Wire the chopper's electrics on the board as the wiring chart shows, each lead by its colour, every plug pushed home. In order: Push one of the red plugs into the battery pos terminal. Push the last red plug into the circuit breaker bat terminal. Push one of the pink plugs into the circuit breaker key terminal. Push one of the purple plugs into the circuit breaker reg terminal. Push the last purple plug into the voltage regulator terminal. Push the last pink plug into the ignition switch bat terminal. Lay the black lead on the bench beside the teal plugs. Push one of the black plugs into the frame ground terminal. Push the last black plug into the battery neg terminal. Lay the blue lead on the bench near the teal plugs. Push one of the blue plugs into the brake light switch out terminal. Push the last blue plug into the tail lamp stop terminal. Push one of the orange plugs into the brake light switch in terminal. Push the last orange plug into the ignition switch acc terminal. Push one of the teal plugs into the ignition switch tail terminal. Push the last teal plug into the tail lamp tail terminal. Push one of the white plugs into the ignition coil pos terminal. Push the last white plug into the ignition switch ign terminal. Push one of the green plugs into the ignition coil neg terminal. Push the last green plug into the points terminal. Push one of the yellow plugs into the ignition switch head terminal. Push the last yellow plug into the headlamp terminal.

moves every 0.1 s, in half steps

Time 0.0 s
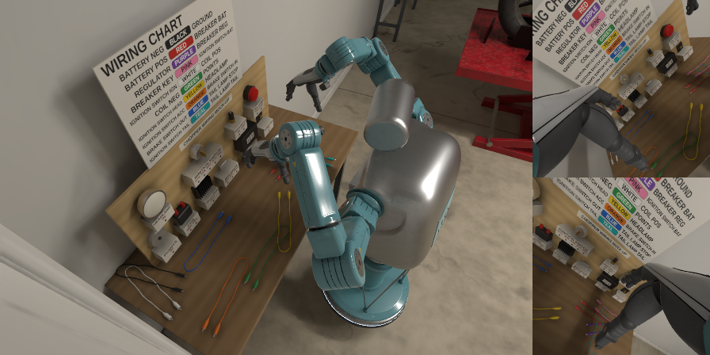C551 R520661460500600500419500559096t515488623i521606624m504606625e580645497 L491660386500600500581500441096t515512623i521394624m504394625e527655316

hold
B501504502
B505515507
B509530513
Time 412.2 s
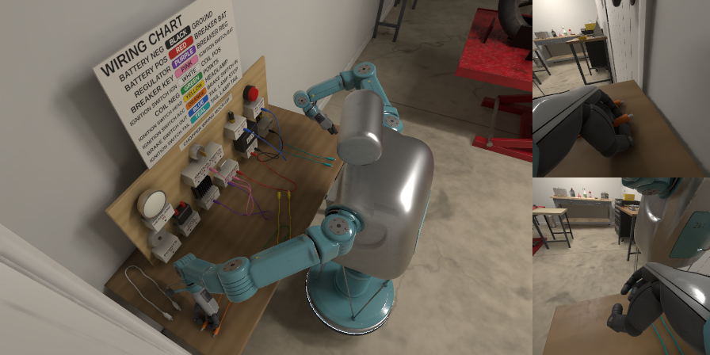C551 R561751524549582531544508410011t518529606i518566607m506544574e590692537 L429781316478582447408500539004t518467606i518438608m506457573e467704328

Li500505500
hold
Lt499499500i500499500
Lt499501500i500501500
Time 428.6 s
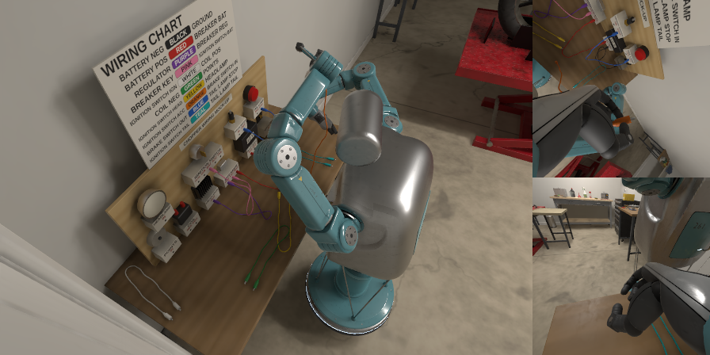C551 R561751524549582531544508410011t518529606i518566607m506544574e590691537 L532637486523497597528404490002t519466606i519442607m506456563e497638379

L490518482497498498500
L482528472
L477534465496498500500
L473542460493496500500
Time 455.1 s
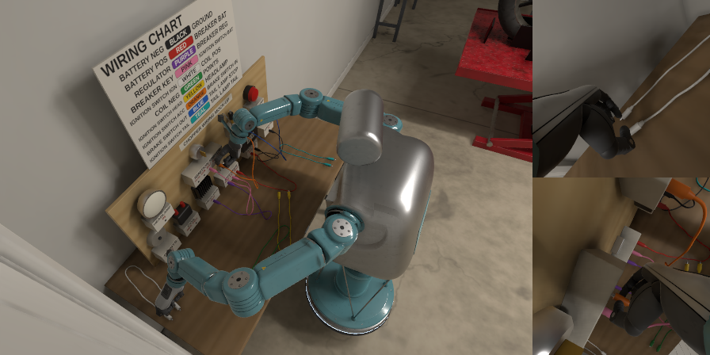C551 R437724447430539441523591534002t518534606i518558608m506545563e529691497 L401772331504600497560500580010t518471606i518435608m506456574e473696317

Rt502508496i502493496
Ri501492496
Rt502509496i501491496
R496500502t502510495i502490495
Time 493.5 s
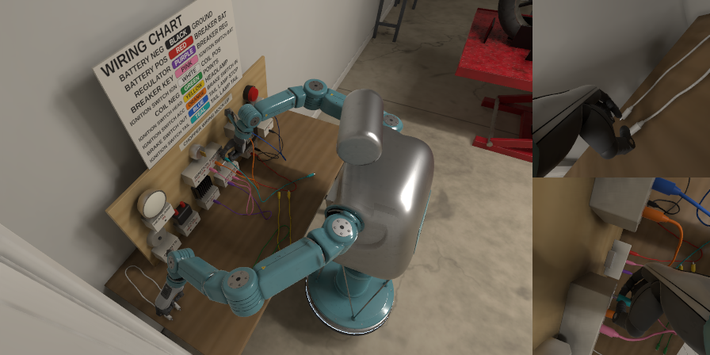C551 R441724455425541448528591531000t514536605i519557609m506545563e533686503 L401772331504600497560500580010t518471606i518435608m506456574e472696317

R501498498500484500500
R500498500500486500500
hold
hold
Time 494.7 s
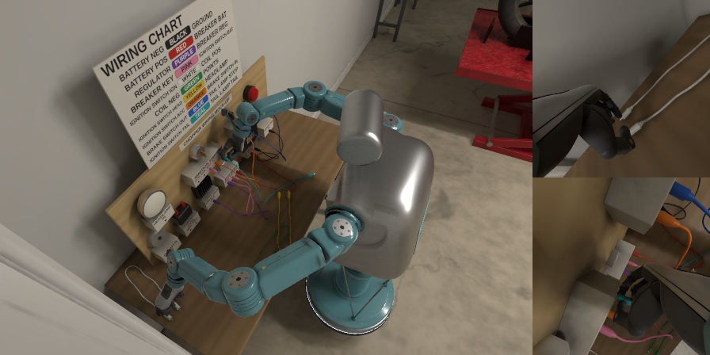C551 R440724456429541443526591533000t514537604i523557609m506545563e533687502 L401772331504600497560500580010t518471606i518435608m506456574e472696317

Rt502510495
Rt502511494
Ri497488493
hold
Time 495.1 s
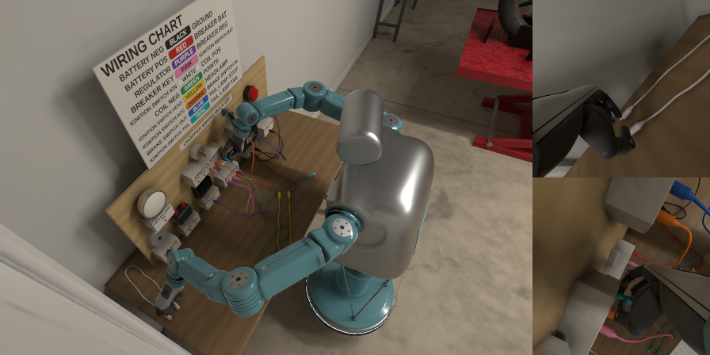C551 R440724456429541443526591533000t513538603i523557609m506545563e533687502 L401772331504600497560500580010t518471606i518435608m506456574e472696317

Ri498487492
hold
hold
Ri503485491
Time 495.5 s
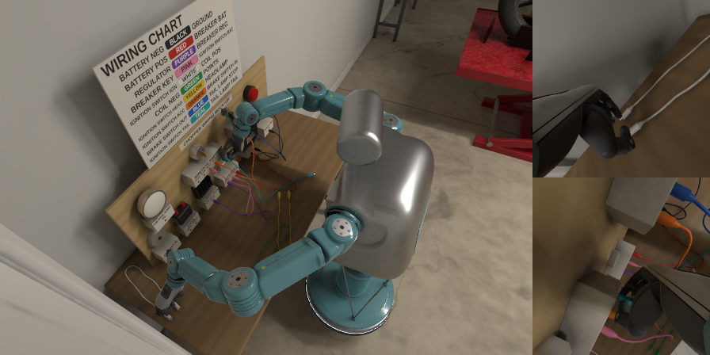C551 R440724456429541443526591533000t512538603i518557609m506545563e533687502 L401772331504600497560500580010t518471606i518435608m506456574e472696317

hold
hold
R500496500497500493500
R500496500494500487500
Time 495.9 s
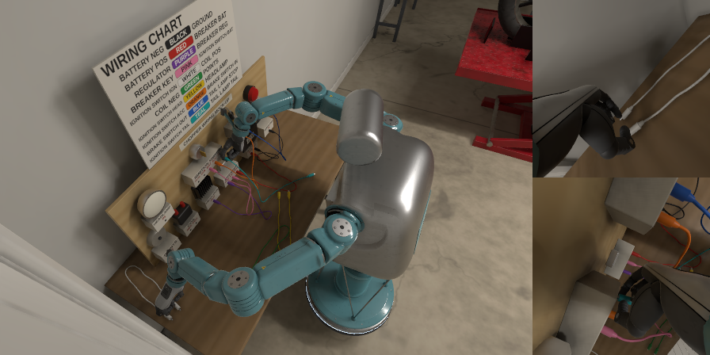C551 R440724456430542442529590532000t512538603i520557609m506545563e532687502 L401772331504600497560500580010t518471606i518435608m506456574e472696317

R498496499491500485500
R498496499491500485500
R498496499495498490500
hold
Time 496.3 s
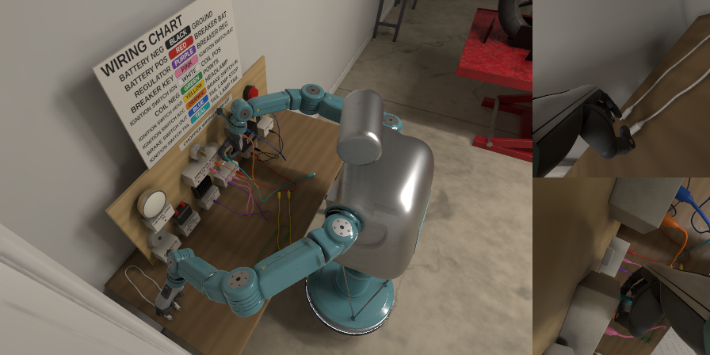C551 R440723456435545439537589527000t512538603i520557609m506545563e530687498 L401772331504600497560500580010t518471606i518435608m506456574e472696317

hold
hold
R500500500504500505500t503509496i502486491
R500500500505500510500t503507497i501488492
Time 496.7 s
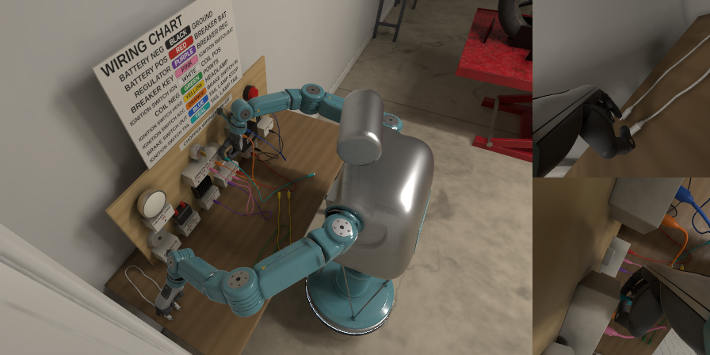C551 R440723456434545440535589528000t512538603i519557609m506545563e530687498 L401772331504600497560500580010t518471606i518435608m506456574e472696317

R500500500506500513500t503506498i502489493
R500500500507500511500i501489494
R500498500505500508500t502505498i498491495
Ri500491495
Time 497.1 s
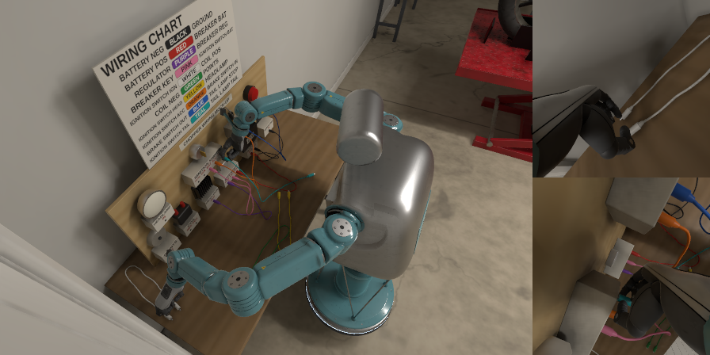C551 R440723456430542442528591531000t513537604i518557609m506545563e532687501 L401772331504600497560500580010t518471606i518435608m506456574e472696317

R500500500t502505498i502490494
hold
Rt503505499i502491495
hold
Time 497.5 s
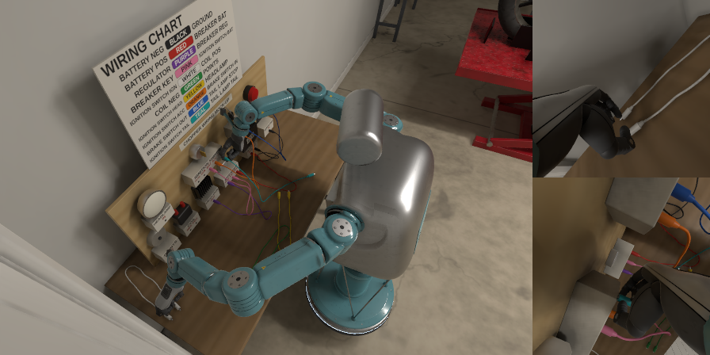C551 R440724456431542442529591531000t513537604i519557609m506545563e532687501 L401772331504600497560500580010t518471606i518435608m506456574e472696317

hold
hold
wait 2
Rt502507497i501490494
R496500502t502510495i501487491
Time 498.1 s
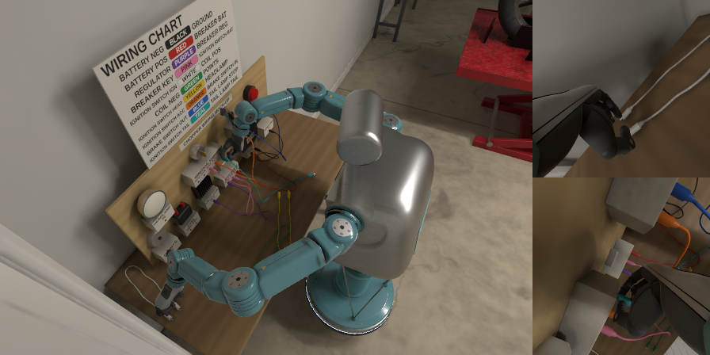C551 R440724456431542442529591531000t513537604i520557609m506545563e532687501 L401772331504600497560500580010t518471606i518435608m506456574e472696317

hold
R496498502t502510496i500486492
Ri498488493
R495498504
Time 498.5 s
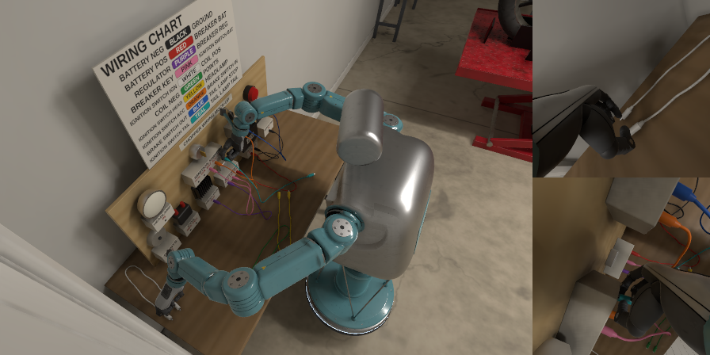C551 R440724456431542442529591531000t512538604i520557609m506545563e532687501 L401772331504600497560500580010t518471606i518435608m506456574e472696317

Ri501486491
R496502502
hold
R493500503
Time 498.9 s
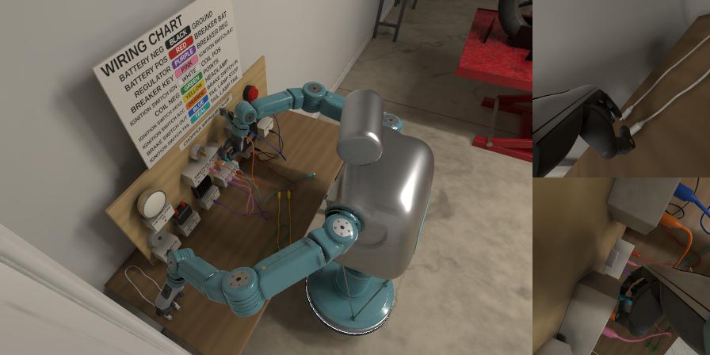C551 R440724456431542441529591531000t512538604i521557609m506545563e532688501 L401772331504600497560500580010t518471606i518435608m506456574e472696317

R492500505
R491500506500502500500
R491502506
R491502506500504500500
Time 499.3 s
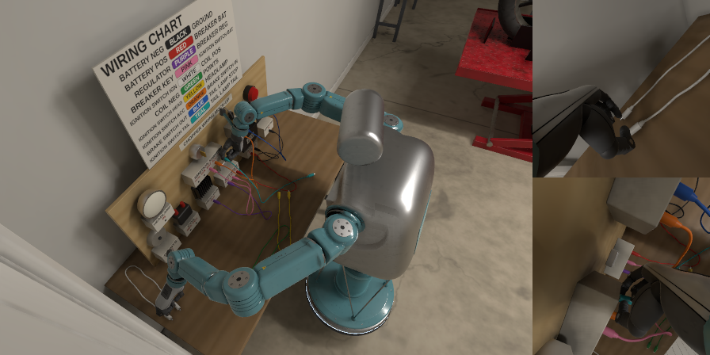C551 R439724456430542442529591531000t511538603i521557608m506545563e532688501 L401772331504600497560500580010t518471606i518435608m506456574e472696317

R491502506500504500500
R492502509500504500500
R492502509500504500500
R493502507500506500500
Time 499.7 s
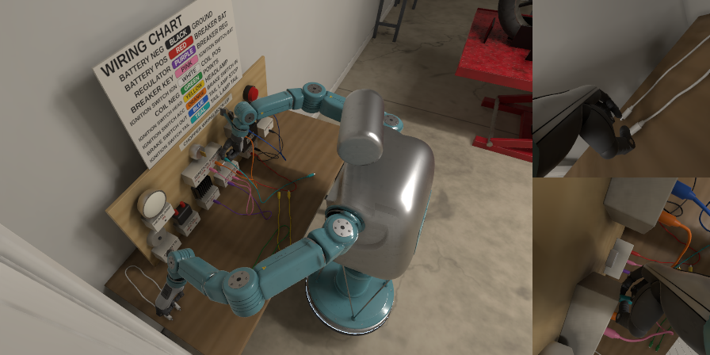C551 R439724456429542444530591529000t511538603i521556608m506545563e532688501 L401772331504600497560500580010t518471606i518435608m506456574e472696317

R491502506500506500500
R490502508500506500500
R492502509502506501500
R492502509502504501500
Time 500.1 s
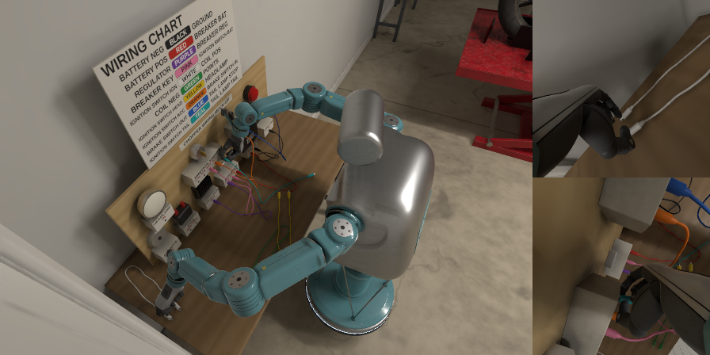C551 R439724456427542447531591528000t510538603i521556608m506545563e532687501 L401772331504600497560500580010t518471606i518435608m506456574e472696317

R492502509500504500500
R492502509500506500500t506509496i500488493
R492502509502506501500
R492502509503506499500
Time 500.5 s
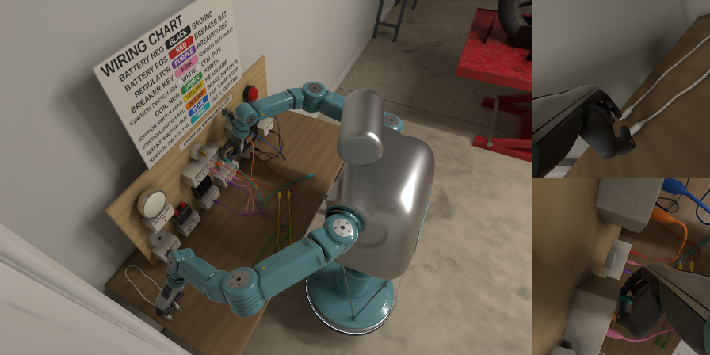C551 R439724456425542449532591527000t510538603i519556608m506545563e532687501 L401772331504600497560500580010t518471606i518435608m506456574e472696317

R492502509i503487492
R492502509502504501500
R491502511502504501500
hold
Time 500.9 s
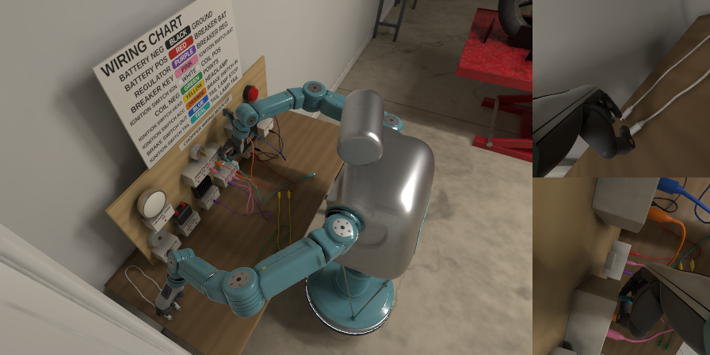C551 R439724457423542451533590527000t510538603i518556608m506545563e532686501 L401772331504600497560500580010t518471606i518435608m506456574e472696317

R492502509503502502500
R497502501500500500500
hold
hold
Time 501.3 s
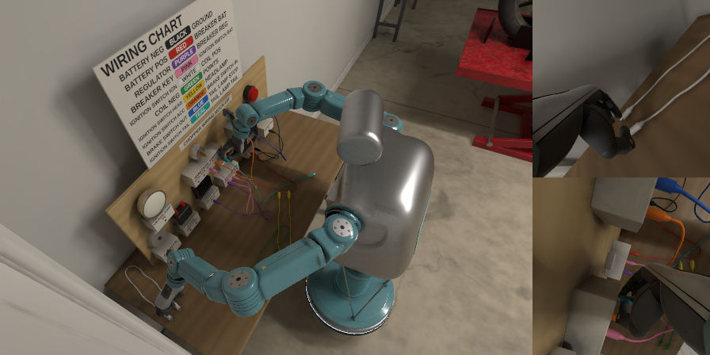C551 R439724456423542452533591527000t510538603i518556608m506545563e532686501 L401772331504600497560500580010t518471606i518435608m506456574e472696317

hold
hold
hold
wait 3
R509500496
